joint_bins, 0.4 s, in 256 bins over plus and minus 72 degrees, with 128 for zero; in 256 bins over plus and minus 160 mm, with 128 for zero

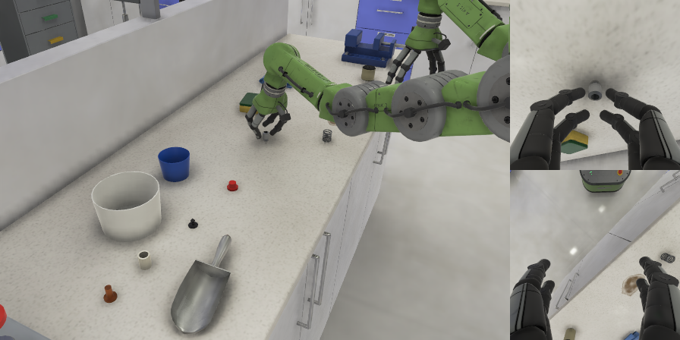R joints -9 49 39 26 118 151 37, 667 -104 174, 0 0 -100, 0 100 0, 126, tips 18 -74 147, 18 74 147, -18 74 147, -18 -74 147. L joints 10 62 -9 44 153 92 62, 773 313 32, 34 6 -94, -15 99 0, 29, tips 18 23 147, 18 -22 147, -18 -16 145, -18 16 145. Torso joints 731. Camera -265 704 630, 78 -28 -56, -33 -94 1

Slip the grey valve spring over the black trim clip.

128 128 128 128 128 128 128 255 128 128 128 128 128 128 128 128 128 128 128 128 128 128 128 128 128 128 128 81 128 128 128 128 128 128 128 126 129 128 130 129 128
